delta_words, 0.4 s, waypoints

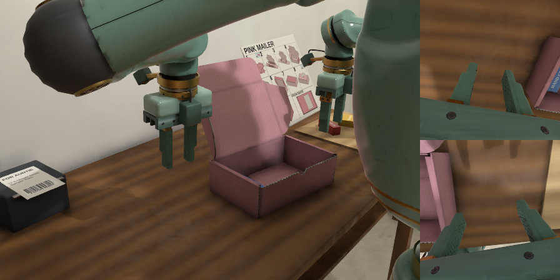R 283 357 974, -1 100 0, 59 0 80, 72. L -57 328 713, -3 100 3, 78 1 62, 36. Base. Camera 463, 0 38 92, 100 0 0

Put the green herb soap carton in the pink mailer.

R right 113 down 3 away 102 ccw 18 L right 0 B500500500
